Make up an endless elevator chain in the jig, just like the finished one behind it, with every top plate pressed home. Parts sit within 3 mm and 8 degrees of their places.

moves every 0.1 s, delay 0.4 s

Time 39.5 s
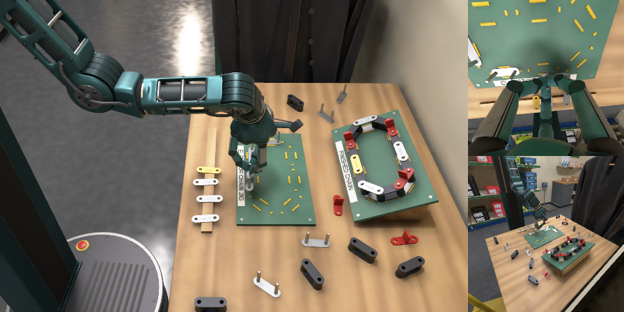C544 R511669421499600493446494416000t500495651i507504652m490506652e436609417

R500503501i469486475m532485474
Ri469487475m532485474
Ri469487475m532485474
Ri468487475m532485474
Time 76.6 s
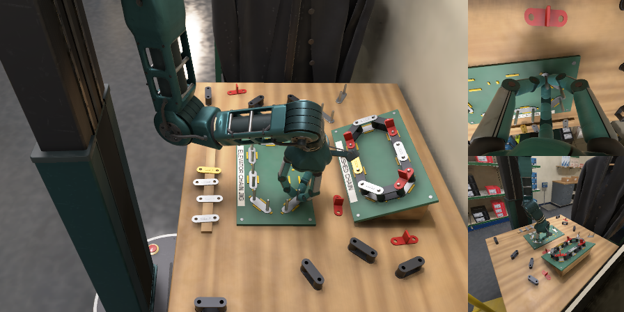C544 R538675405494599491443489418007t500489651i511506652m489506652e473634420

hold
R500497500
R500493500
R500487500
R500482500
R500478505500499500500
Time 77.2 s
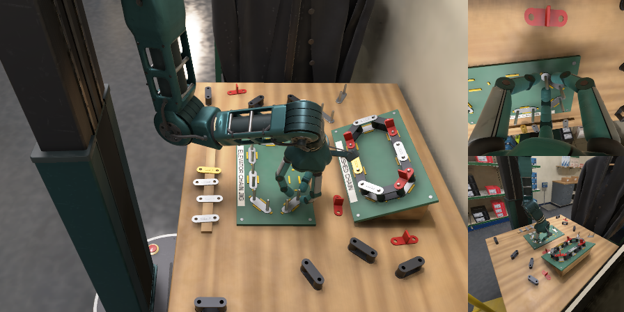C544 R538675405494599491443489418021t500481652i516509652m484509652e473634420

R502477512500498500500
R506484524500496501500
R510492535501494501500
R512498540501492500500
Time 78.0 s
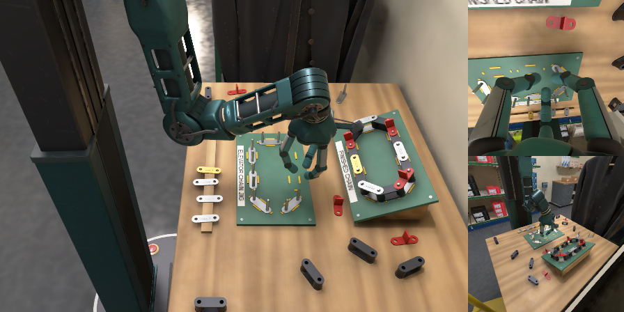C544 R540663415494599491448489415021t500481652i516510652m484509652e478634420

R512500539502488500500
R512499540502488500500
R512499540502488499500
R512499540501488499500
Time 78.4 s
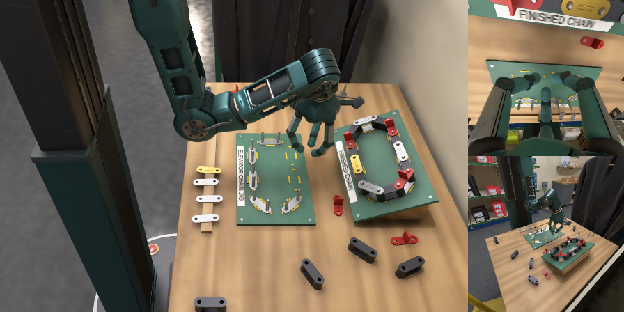C544 R546663432496599490462489408021t500481652i516510652m484509652e482633423

R512499541501488500500
R512499541501489500500
R512500540502489500500
R512500539502490499500
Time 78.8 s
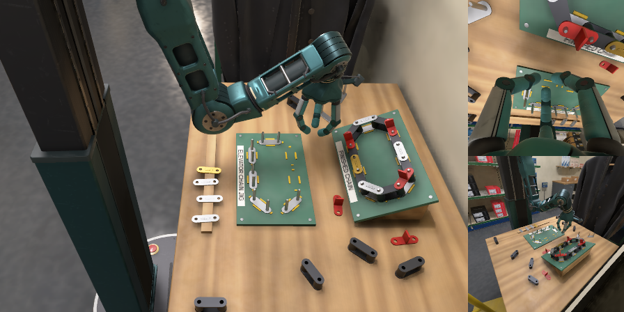C544 R551663449497600491479491403021t500481652i516510652m484509652e490631427

R511501539501491499500
R511502539501492500500
R511505535501493500500
R508512526501496499500
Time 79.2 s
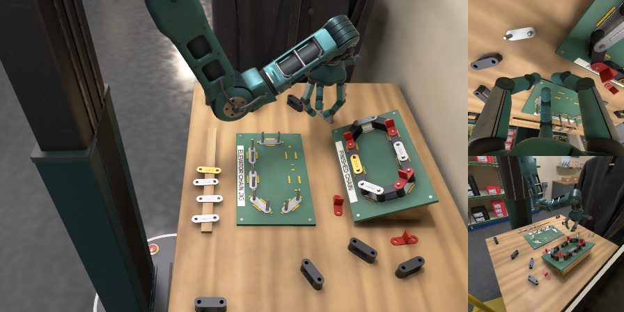C544 R557663467499600492496492400021t500481652i516510652m484509652e499628434

R503518515501498499500
R501519506
R500515502
R500512500
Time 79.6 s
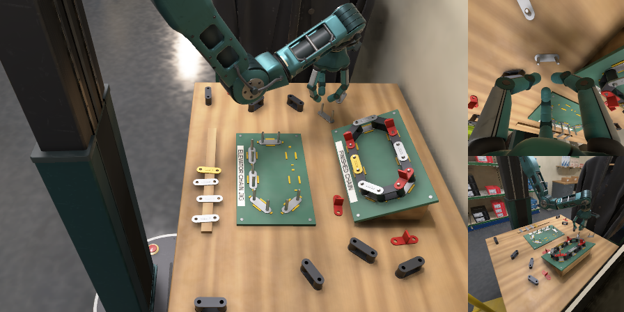C544 R562664483500600492508492401021t500481652i516510652m484509652e507622442

R500511499
R501509499
R500507500
R500505500
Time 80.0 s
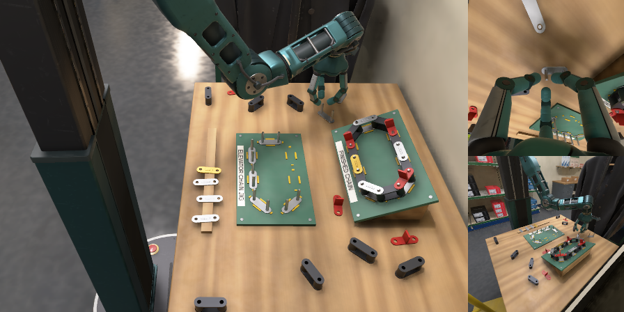C544 R563671487501600493510493401021t500481652i516510652m484509652e507622444

R500504500
hold
hold
hold
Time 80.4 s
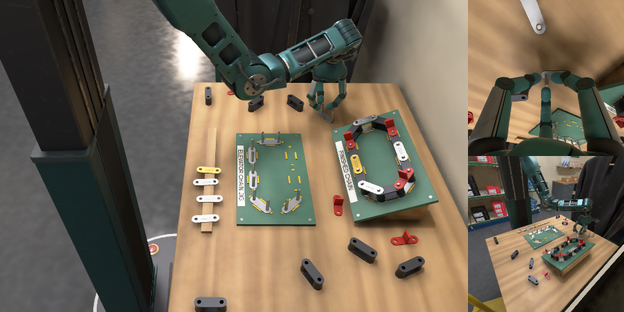C544 R564675487501600493510493401021t500481652i516510652m484509652e507622443

R500500500t500505500i496498500m503498500
hold
Rt500505500i496498500
Rt500505500i496498500m503498500
Rt500504500i496498500m503498500
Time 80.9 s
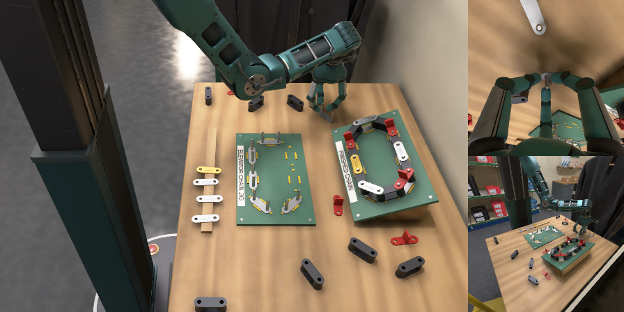C544 R564676487501600493510493401021t500481652i516510652m484509652e507622443

Rt500505500i496498500m503498500
Rt500505500i496497500m504498500
Rt500505500i495497500
Rt500501499i498499499m501500500
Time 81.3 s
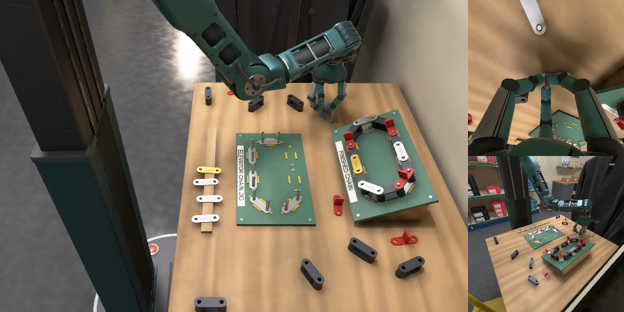C544 R564676487501600493510493401010t500488652i512507652m487507652e506622443

Rt500510494i487493491m512493492
Rt500519488i476486481m523487483
Rt500524483i470483474m529483475
Rt500523484i471483475m529483476
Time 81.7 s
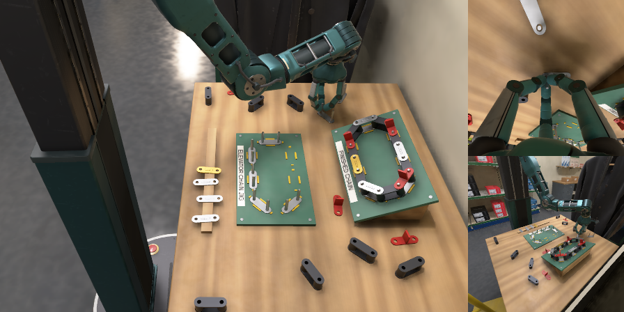C544 R564676487501600493510493401004t500492653i509505654m489506653e507622443

R500498500t500519488i474485479m526485480
R500495500t500514492i479488485m521488485
R500490500
R500485499
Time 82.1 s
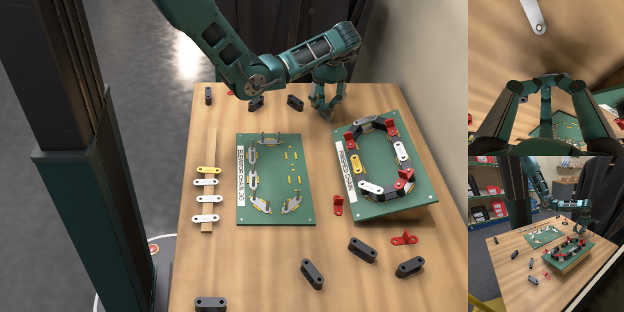C544 R564677487501600493510493401000t500495651i507504652m491505651e506622443

R497483493500501500500
R493486481500503500500
R489492470499506500500
R486496463499509501500t500515490i477488483m523487483
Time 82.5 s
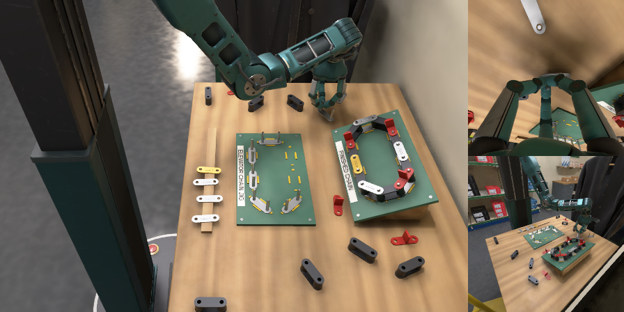C544 R564674487501600493510493401000t500494651i508504652m490505651e507622443

R485499461499511501500t500518488i474486480m526486480
R485500462499512500500t500520487i472485477m528484477
R484501462499513500500t500520487i471484476m529484476
R484501460499514500500i471484476m529484476
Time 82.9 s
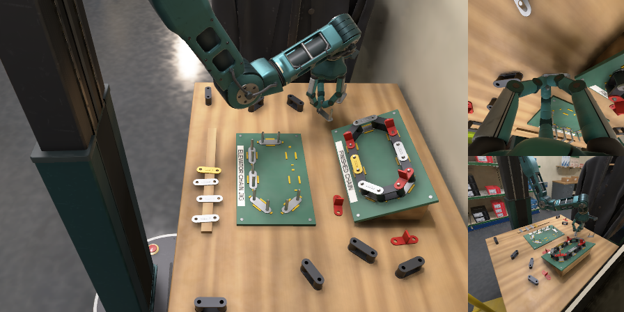C544 R560669478501600493503493400000t500494651i508504652m491505651e503625439

R484501459499514500500i471485476m529484476
R484501460498514500500i471485476m530484476
R484501460498514501500i471485476m530484476
R484500461499514501500i471485476m530484476
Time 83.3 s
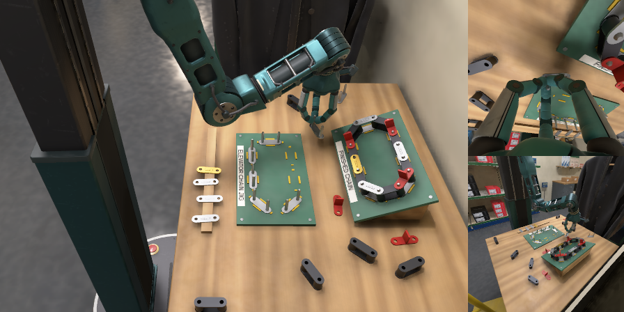C544 R553669461499600492485492401000t500495651i507504652m491505651e492630431

R485500464499512500500i471485476m530484476
R487500467498509500500i471485476m530484476
R489501471498507500500i470485476m530484476
R491503476499505500500i470485476m530484476
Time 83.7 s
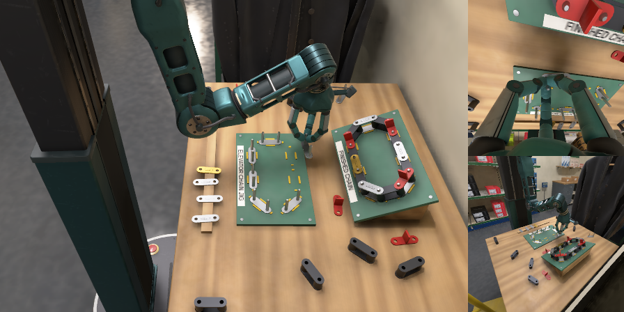C544 R545669444497600492464491407000t500495651i507504652m491505651e481633425

R493504482499503500500t500515491i476489482m524487482
R495504489499502500500t500513492i478490484m522488484
R497505494i478490484m523488484
R499505497i478490484m523488484
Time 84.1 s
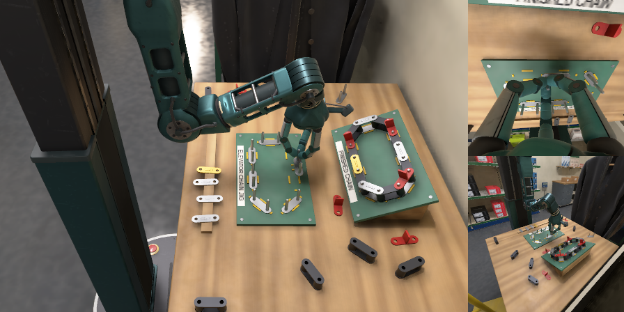C544 R540669430496600491452490413000t500495651i507504652m491505651e473634423

R500505499i478490484m523489484
R500504499i477490484m523489484
R500502500i477490485m523489484
Ri477490485m523489484
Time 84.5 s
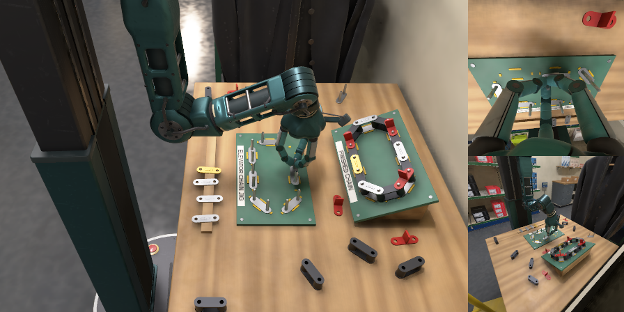C544 R538671426496599491450490414000t500494651i508504652m491505651e470635423

R500500500i477491485m523489484
Rt500513493i477490484m523489484
Ri477491484m523489484
Ri477491484m523489484
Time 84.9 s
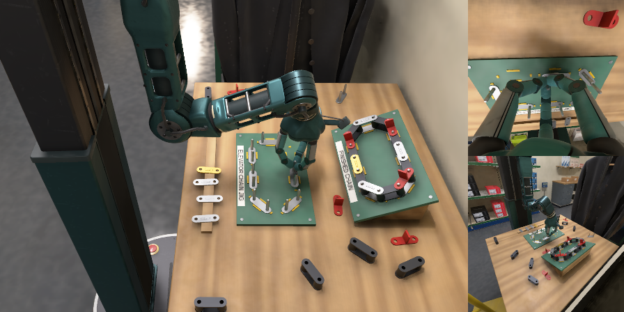C544 R538673426496599491450490414000t500494651i508504652m491505651e469635423

Ri477491484m523489484
Ri477491484m523489484
Ri477491484m523489484
Ri477491484m523489484
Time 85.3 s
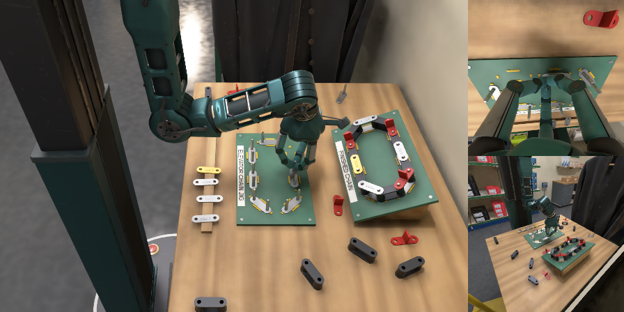C544 R538673426496599491450490414000t500494651i508504652m491505651e469635423

Ri477491484m523489484
Ri477491484m523489484
Ri477491484m523489483
Ri477491484m523489483
R501500501500499500500t499513492i477491484m523489483
R501501501t499513492i476492484m523489484
R501502501500498500500t499513492i476492484m523489484
Rt499513492i476492484m523489483
R500501500500499499500i476492484m524489483
Ri476492484m524489483
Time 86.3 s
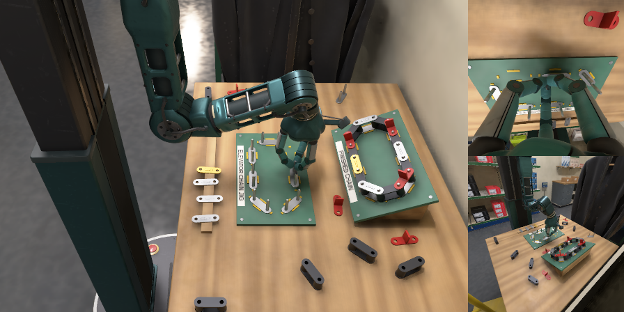C544 R538673426496599491451490413000t500494651i508504652m491505651e469635423

Rt499513493i476492484m524489484
Ri476492484m524489484
Rt499512493i476492484m524489483
Rt499513492i476492484m524489483
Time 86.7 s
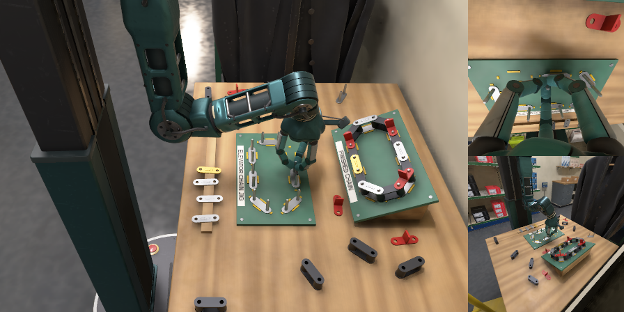C544 R538673426497599491452490413000t500494651i508504652m491505651e469635423

Rt499513492i476492484m524489483
Rt499512493i476492484m524489483
Rt499512493i476492484m524489483
Rt499512493i476492484m524489483
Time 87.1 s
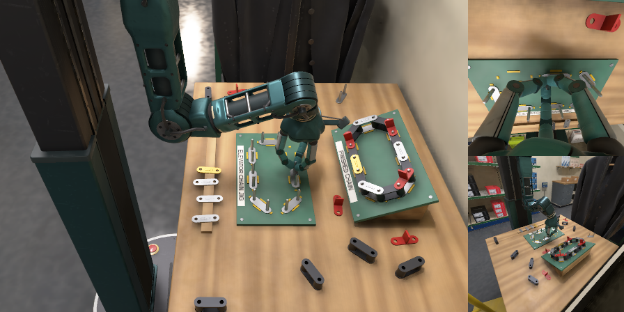C544 R538673426497600491452490413000t500494651i508504652m491505651e469635423

R500500500500499500500t499512493i476492484m524489483
Rt499512493i476492484m524489483
R500501500501499500500t499512493i476492484m525489483
R500502500t499512493i476492484m525489483
R500502500t499512493i476492484m525489483
R500502500t499512493i476492484m525489482
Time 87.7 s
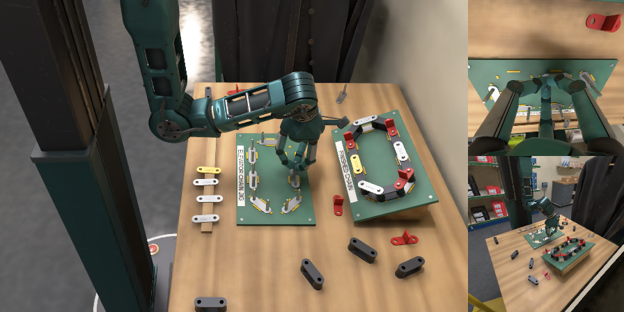C544 R538673426497600491453490412000t500494651i508504652m491505651e469635423

Rt499512493i476492484m525489482
Rt499512493i476492484m525489482
R500500500t499512493i476492484m525489482
Rt499512493i476492484m525489482
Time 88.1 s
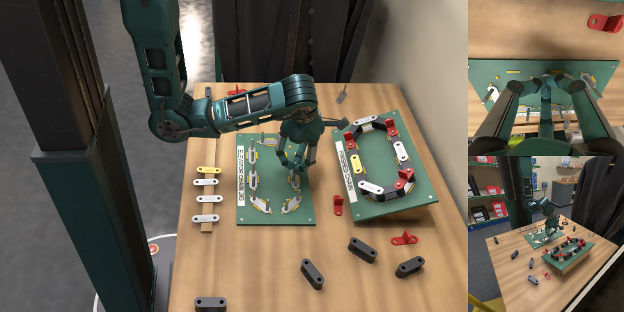C544 R538674426497600491454491412000t500494651i508504652m491505651e469635423

Rt499512493i476492484m525489482
Rt499512493i476493484m525489482
Rt499511493i476493484m525489482
Rt500506497i487496493m514494492
Rt500501500i499500500m501500500
Rt500499500i501500500m499500500
Rt500499500i501501500m499501500
Rt500498499i501501499m499501499
Rt500498499i502501499m498501499
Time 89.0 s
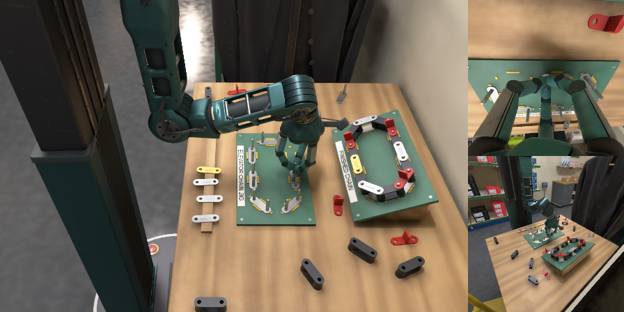C544 R538675426497600491454491412001t500494651i508504652m491505651e469635423

Rt500490500i507504500m493504500
Rt500490501
Rm496502501
Rm500500501
hold
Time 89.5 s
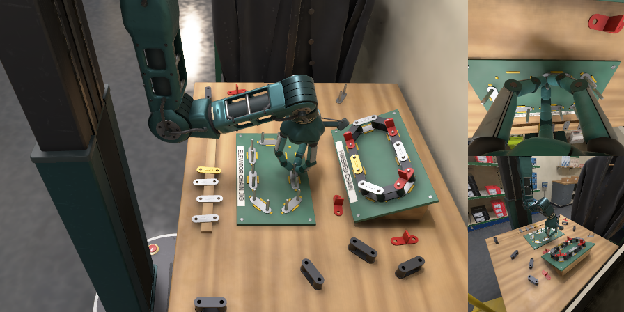C544 R538675426497600491454491412007t500491651i510506652m488507652e469635423

Rt500499500
hold
hold
R500497500
R500493500
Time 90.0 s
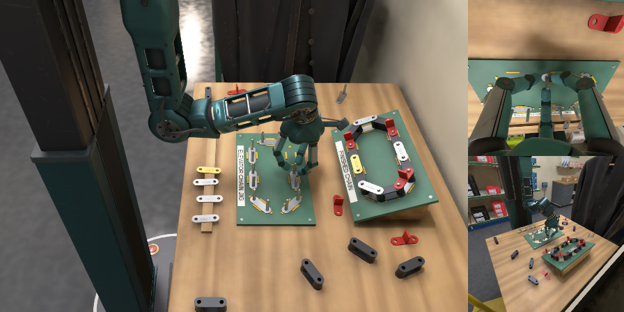C544 R538675426497600491454491412022t500481652i517510652m483510653e469635423

R500487500
R500482501
R502478506
R506478513
R513484524500501500500
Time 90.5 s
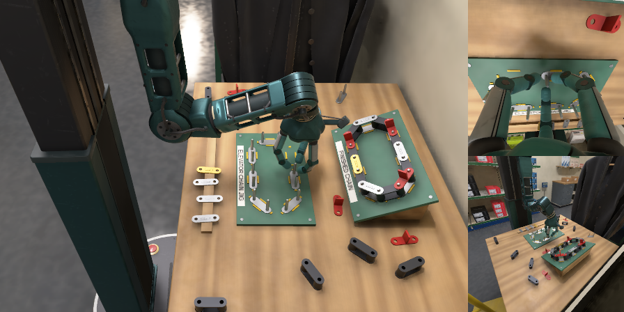C544 R538673426497600491454491412022t500481652i517510652m483510653e469635423

R518492533500502501500
R520497537500502501500
R520499538501502500500
R519500538501502499500
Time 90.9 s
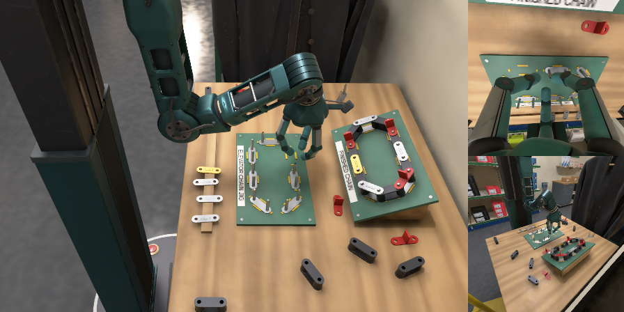C544 R540664430497600491453491412022t500481652i517510652m483510653e473634422

R519501537501502499500
R518500537501502500500
R519500537501503500500
R519500537501503499500
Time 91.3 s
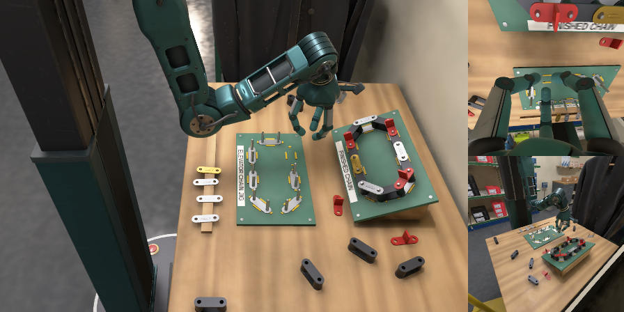C544 R548662444496600491451490413022t500481652i517510652m483510653e483633425

R520500537501503499500
R520499537
R520499537501502500500
R520500537501503499500
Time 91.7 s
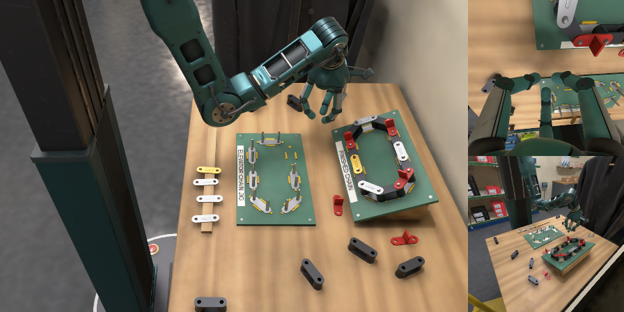C544 R557663462496600492448491415022t500481652i517510652m483510653e492630431

R520500537501503499500
R520500537501502499500
R520500537501502499500
R520500538501502500500
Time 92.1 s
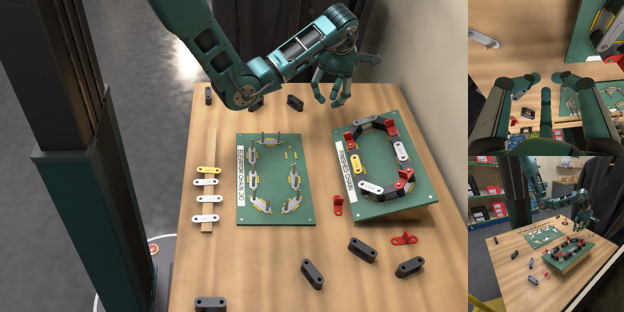C544 R566663478495600493445491417022t500481652i517510652m483510653e502626439

R520500538501502500500
R521502537501502499500
R520506533
R514513523
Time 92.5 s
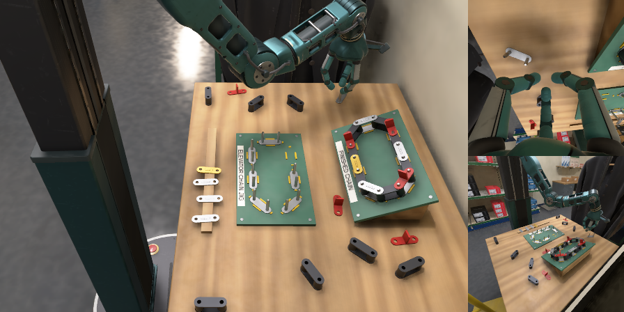C544 R575663494495600493442492419022t500481652i517510652m483510653e511618448

R508519512
R502519504
R499516501
R499513500
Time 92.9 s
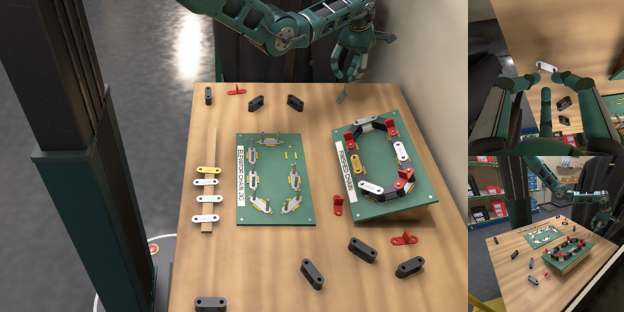C544 R584665508495600494440492420022t500481652i517510652m483510653e521605459

R500511499e501501500
R501509499
R501507499
R501505500
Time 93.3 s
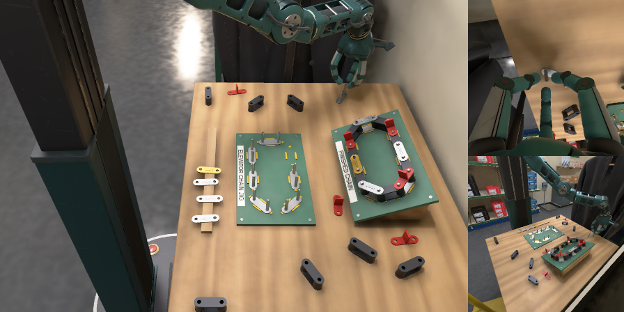C544 R585672510495600494440492420022t500481652i517510652m483510653e524599463

R500504500
hold
hold
hold
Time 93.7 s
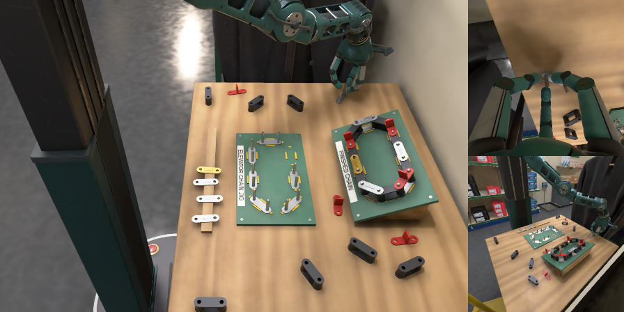C544 R585676510496600494440493420022t500481652i517510652m483510653e525599463

hold
hold
R499500499
R498500500
R498500500
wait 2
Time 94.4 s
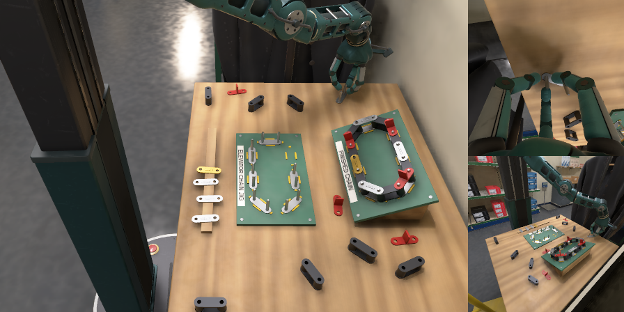C544 R585677510496600494440493420022t500481652i517510652m483510653e525598463

hold
Rt500504500i496498500m505497500
hold
Rt500504500i496497500m505497500
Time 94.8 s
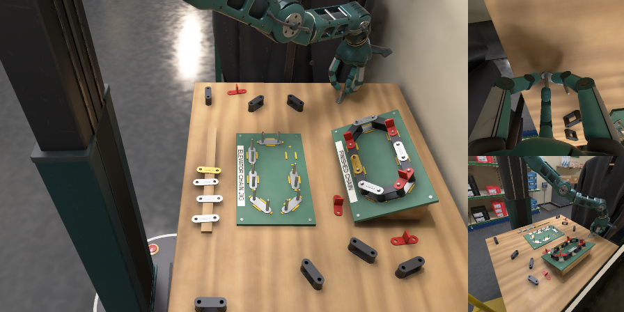C544 R584677510496600494440493420022t500481652i517510652m483510653e524599463

Rt500504500i495497500m505497499
Rt500504500m505497500
Rt500504500i495497500m505497500
Rt500504500i495497500m505497500
Rt500504500i499500499m500500499
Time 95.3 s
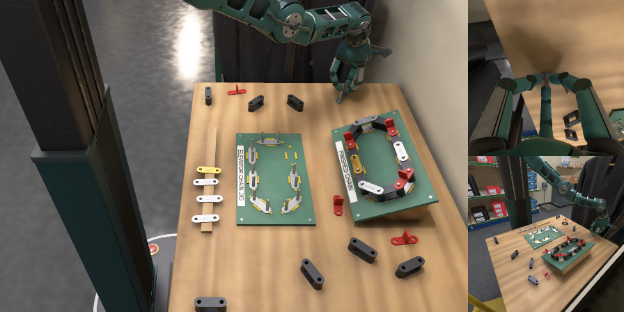C544 R584677510496600494440493420014t500484652i513508653m488507653e524599463

R500500500t500504498i493496496m507496496
Rt500513492i481489487m519489487
Rt500521486i471483477m529483477
Rt500523485i469482474m531482474
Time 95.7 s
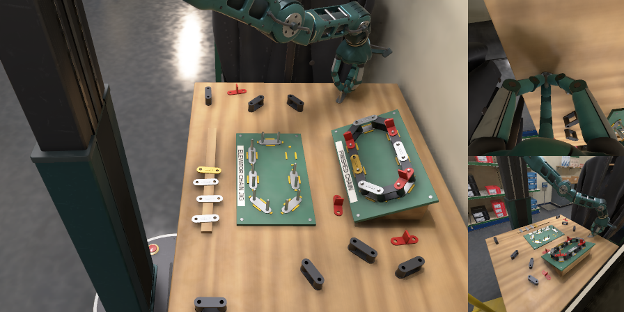C544 R584676510496600494440493420004t500489653i510506654m492505654e524599463

hold
hold
R500497500t500517490i474485481m523487483
R500493500t500515491i476486483m521488485
R499487498
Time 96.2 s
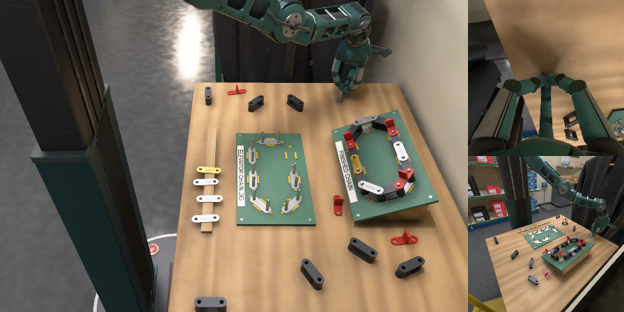C544 R584677510496600494440493420000t500491651i509505653m494503652e524599463

R497482496m522488484
R491484486500498500500
R483489476500496500500t500516490i475486481m523487482
R476495468500494500500t500519488i472484478m526486479
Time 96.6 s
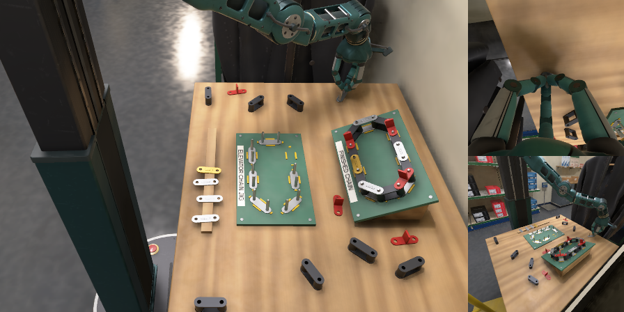C544 R584676510496600494440493420001t500491651i509505653m494503652e524600463

R474497465500493500500t500521487i470483475m528485477
R473499463500491501500t500522486i468482473m529484475
R474500463499490501500m529484475
R474501463499490500500m529484476
